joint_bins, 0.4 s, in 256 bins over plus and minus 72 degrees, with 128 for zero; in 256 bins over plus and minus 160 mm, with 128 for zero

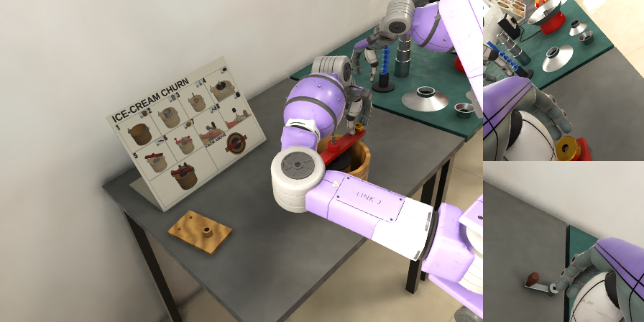R joints 135 47 -77 84 -115 86 -130, 661 -269 960, 0 0 -100, 97 -26 0, 47, tips 15 16 124, 24 77 125, 7 78 125, -10 40 66. L joints 136 24 -80 90 106 -68 -12, 525 -58 944, 0 1 -100, -18 98 1, 39, tips 15 -19 124, 23 -74 125, 7 -74 125, -10 -41 66. Torso joints 251. Base. Camera -19 678 1557, 66 -44 -61, -64 -76 -14

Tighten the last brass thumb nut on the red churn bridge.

128 128 128 128 128 128 128 124 128 128 128 128 128 128 128 128 128 128 128 128 141 130 114 147 96 132 205 104 128 128 128 128 128 128 128 128 128 128 128 128 128 128 128 128
